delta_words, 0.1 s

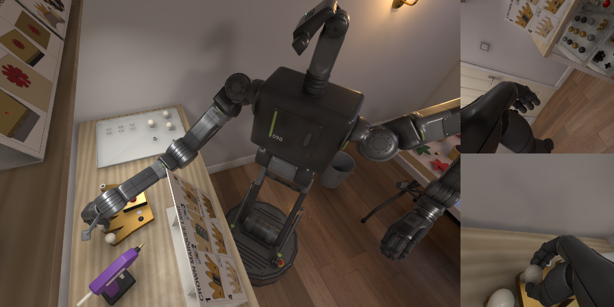R -431 836 361, 0 100 0, -96 0 29, 27, tips 15 25 124, 24 67 125, 6 67 125, -10 42 56, -22 42 51. L 566 735 257, 4 89 -45, 94 11 32, 60, tips 15 -9 124, 21 -84 125, 4 -84 125, -12 -85 122, -27 -84 111. Base. Camera 896, 4 75 66, 100 -5 0

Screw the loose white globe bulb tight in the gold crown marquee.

R right 0 tipaway 0 open 2t500498500i500501500m500502500r501499500l500499501 L right 0t500500500i500500500m500500500r500499500l499497498 B500500500
